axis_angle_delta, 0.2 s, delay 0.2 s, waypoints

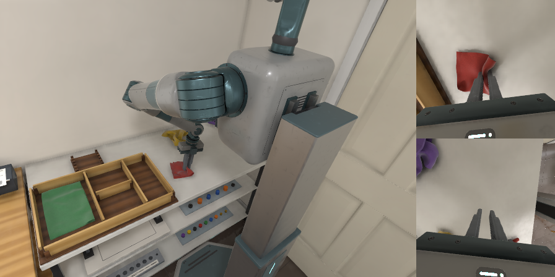R 579 -326 121, -22 13 -97, -91 33 26, 22. L 449 -14 4, 1 10 -99, -16 -98 -10, 13. Base. Camera -319 550 855, 62 -56 -56, -60 -79 12

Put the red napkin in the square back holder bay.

right position: 0.0 0.0 0.0
left position: 0.0 0.2 -0.1; rotation: -0.96 -0.23 0.18 0.7; gripper: 0.9
base: 0.0 0.0 0.0
